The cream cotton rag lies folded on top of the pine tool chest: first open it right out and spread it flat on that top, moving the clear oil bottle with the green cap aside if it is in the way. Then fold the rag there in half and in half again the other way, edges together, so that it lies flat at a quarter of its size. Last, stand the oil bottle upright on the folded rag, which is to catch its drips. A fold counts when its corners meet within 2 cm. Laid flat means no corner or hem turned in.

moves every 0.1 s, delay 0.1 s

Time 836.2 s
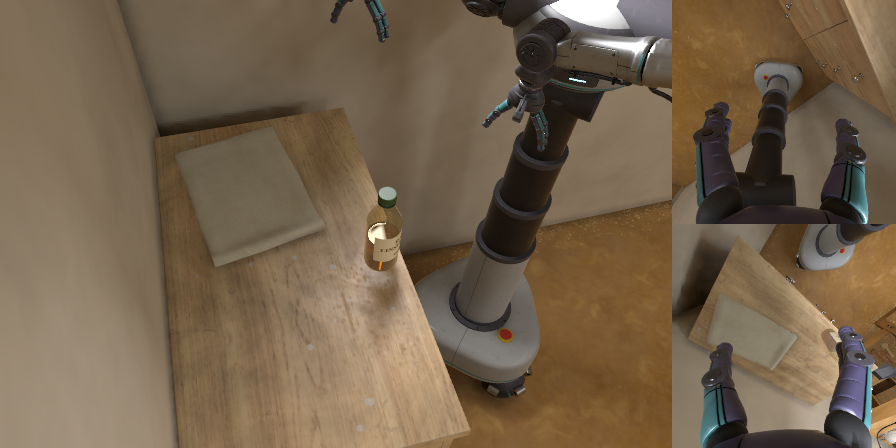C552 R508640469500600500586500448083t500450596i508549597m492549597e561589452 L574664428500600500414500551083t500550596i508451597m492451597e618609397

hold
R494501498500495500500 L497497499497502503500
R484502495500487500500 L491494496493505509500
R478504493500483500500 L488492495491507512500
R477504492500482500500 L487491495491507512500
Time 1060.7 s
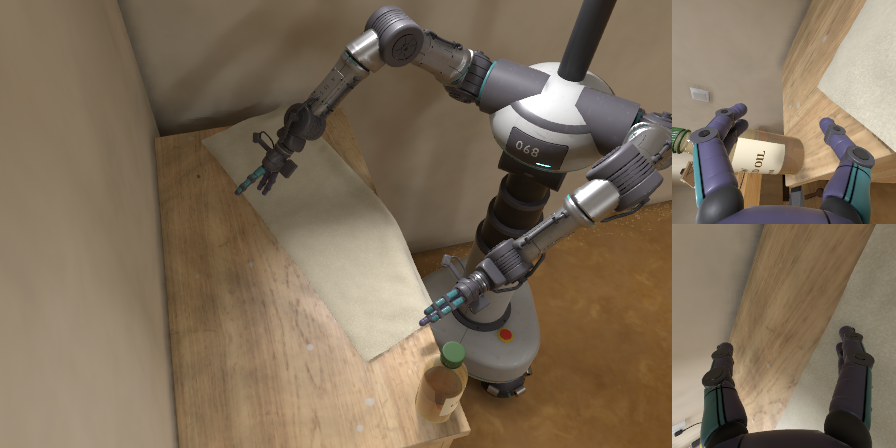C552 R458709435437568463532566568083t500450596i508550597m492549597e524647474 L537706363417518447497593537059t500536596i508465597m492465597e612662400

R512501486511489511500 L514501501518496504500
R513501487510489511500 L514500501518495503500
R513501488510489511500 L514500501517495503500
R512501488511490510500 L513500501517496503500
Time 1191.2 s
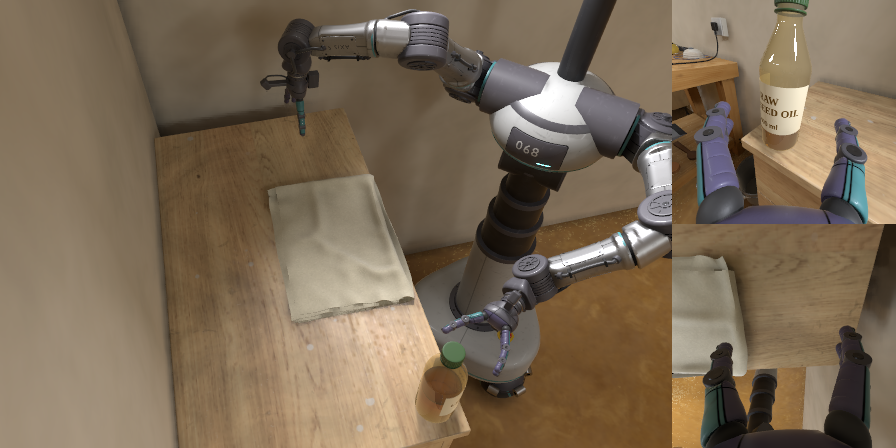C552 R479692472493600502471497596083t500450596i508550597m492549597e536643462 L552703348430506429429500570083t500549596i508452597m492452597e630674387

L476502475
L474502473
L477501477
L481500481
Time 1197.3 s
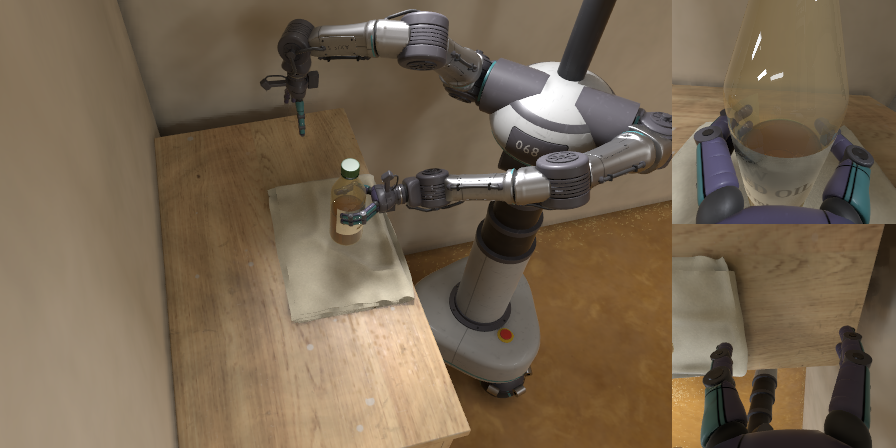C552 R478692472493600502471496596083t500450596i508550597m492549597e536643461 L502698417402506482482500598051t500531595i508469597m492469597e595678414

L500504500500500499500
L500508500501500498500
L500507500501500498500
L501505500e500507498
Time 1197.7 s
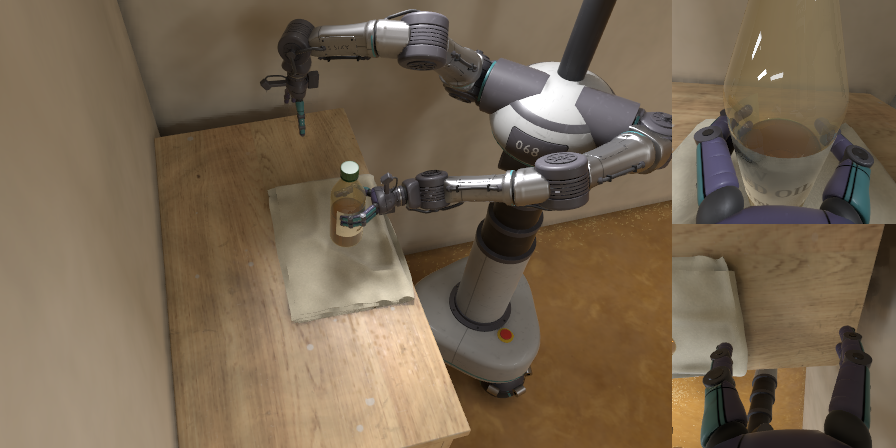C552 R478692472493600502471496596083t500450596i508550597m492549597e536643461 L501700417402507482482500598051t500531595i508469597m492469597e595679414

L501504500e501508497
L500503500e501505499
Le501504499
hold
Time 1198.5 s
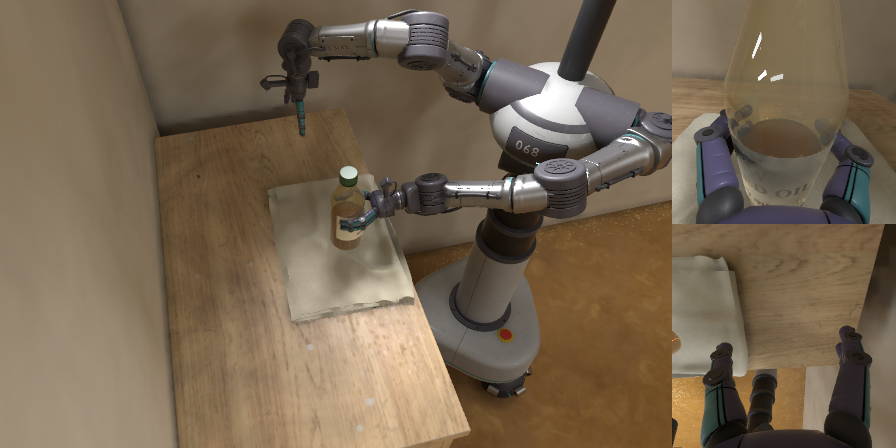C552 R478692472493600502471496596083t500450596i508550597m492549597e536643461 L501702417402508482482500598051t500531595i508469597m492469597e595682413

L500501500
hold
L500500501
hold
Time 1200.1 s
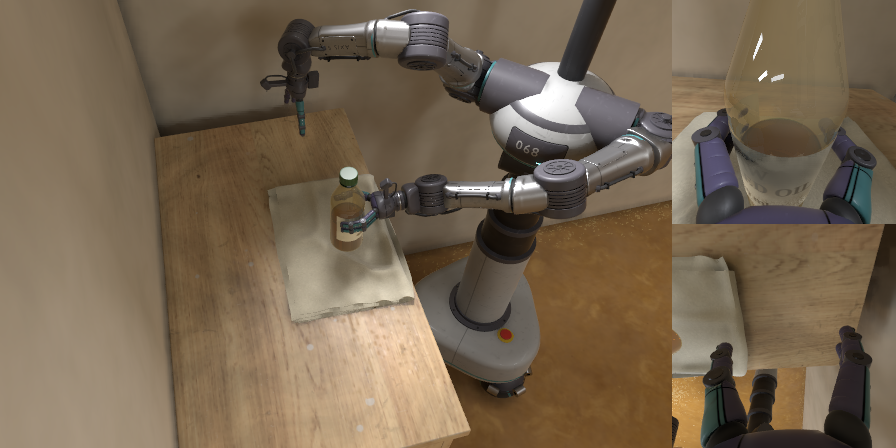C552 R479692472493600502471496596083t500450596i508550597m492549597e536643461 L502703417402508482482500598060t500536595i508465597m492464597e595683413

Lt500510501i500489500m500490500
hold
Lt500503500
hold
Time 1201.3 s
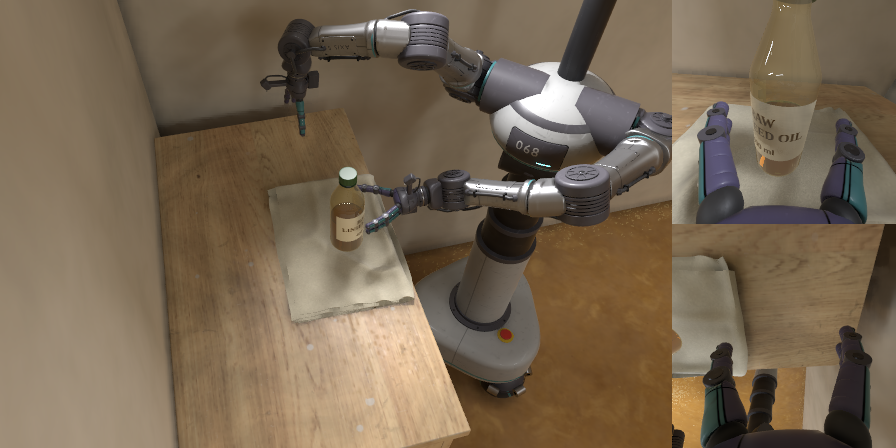C552 R479692472493600502471496596083t500450596i508550597m492549597e536643461 L514702419402508482481500598083t500550596i508450597m492451597e602677404

L537491495
L539489491
L541488489
L538488490
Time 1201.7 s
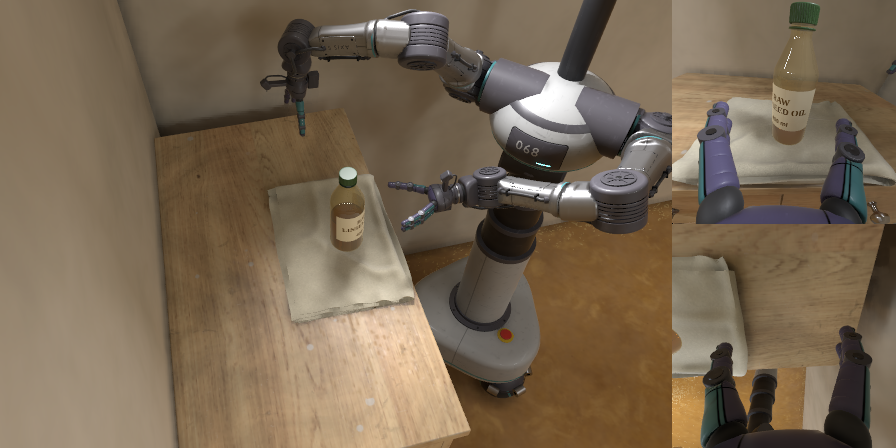C552 R479692472493600502471496596083t500450596i508550597m492549597e536643461 L530698417402508481481500598083t500550596i508450597m492451597e613671396

L523492494
hold
L500500500
hold
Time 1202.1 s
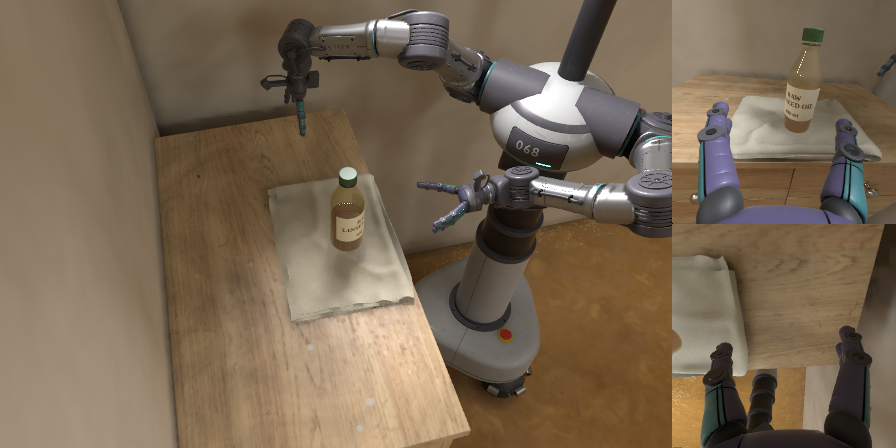C552 R479692472493600502471496596083t500450596i508550597m492549597e536643461 L541695414402508482481500598083t500550596i508450597m492451597e623667391

hold
hold
hold
L500500501
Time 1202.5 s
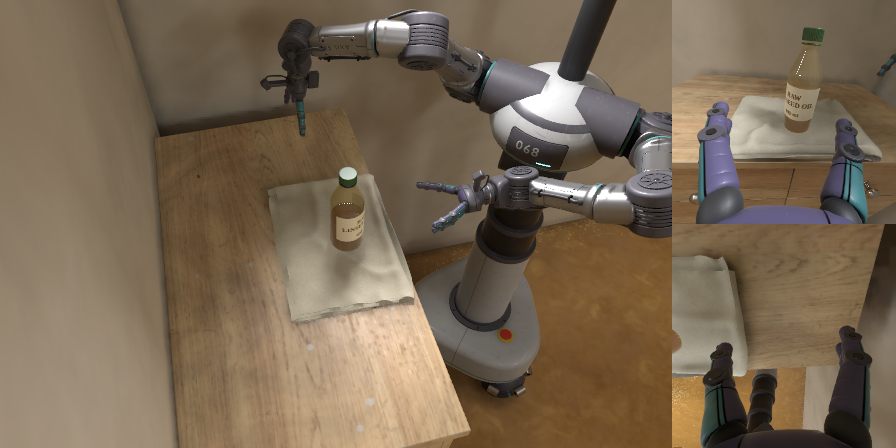C552 R479692472493600502471496596083t500450596i508550597m492549597e536643461 L541695414402508482481500598083t500550596i508450597m492451597e623668391

hold
L500500500
hold
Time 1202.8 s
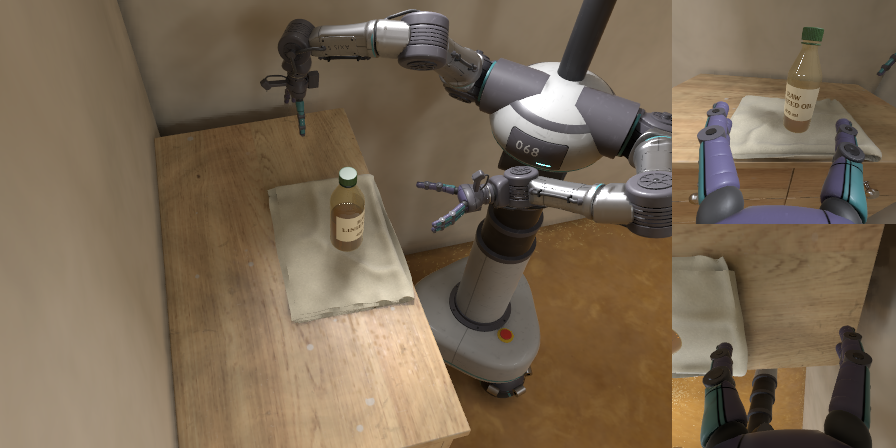C552 R479692472493600502471496596083t500450596i508550597m492549597e536643461 L541695414402508482482500598083t500550596i508450597m492451597e623668391

hold
hold
hold
hold
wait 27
done
